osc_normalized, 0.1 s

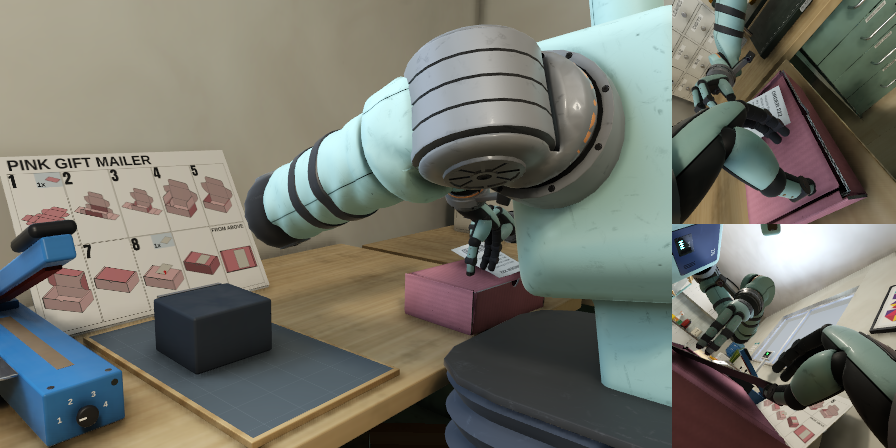R 382 -301 910, 3 88 -47, 10 46 88, 15, tips 12 25 105, 17 53 105, 3 52 105. L 303 -165 897, 3 8 -100, -10 99 8, 54, tips 13 -6 104, 18 -72 105, 4 -73 105. Base. Camera -144 616 1118, 69 -70 -17, -71 -70 1

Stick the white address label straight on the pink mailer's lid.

[-0.002, 0.018, 0.001, -0.004, -0.004, 0.020, 0.63, 0.000, 0.000, 0.000, 0.000, 0.000, 0.000, 0.000, 0.000, 0.000, -0.003, 0.013, 0.002, -0.053, -0.009, 0.000, -0.34, 0.000, 0.000, 0.000, 0.000, 0.000, 0.000, 0.000, 0.000, 0.000, 0.000, 0.000, 0.000]
